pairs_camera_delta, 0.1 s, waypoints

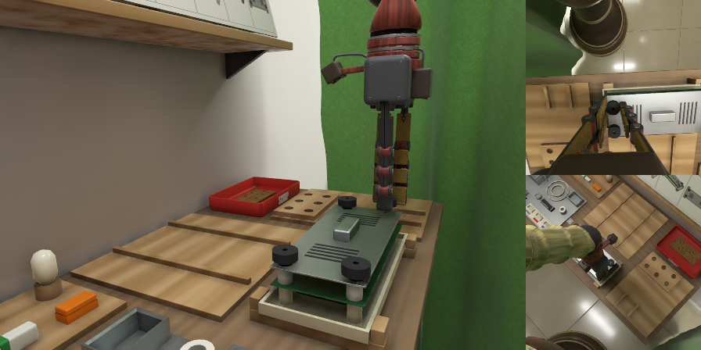R 172 24 516, 4 97 22, -48 21 -85, 24. Camera 1056, -3 -97 -22

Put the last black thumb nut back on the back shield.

position x=+0 y=+2 z=+0 rotation rx=+0.0 ry=+0.3 rz=+0.2 grip=-6
